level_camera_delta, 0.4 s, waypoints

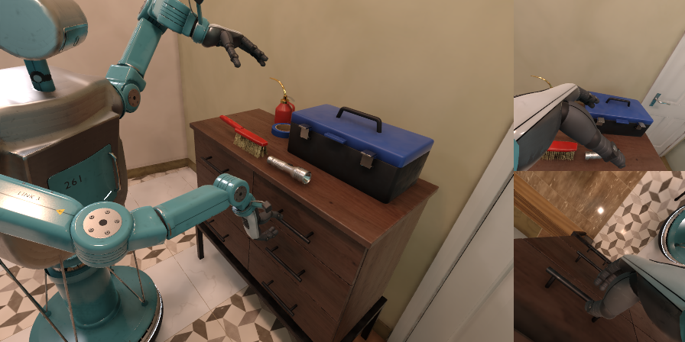R 88 544 602, 77 35 53, -28 94 -22, 34, tips 15 23 124, 21 72 125, 4 71 125. L -10 121 771, 67 55 -49, -59 -1 -81, 96, tips 15 12 123, 21 -106 124, 4 -106 125. Camera 602, 3 52 86, 100 -6 0

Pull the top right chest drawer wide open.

R529513519499500500495t500504500i500496500m500496500 L500500500
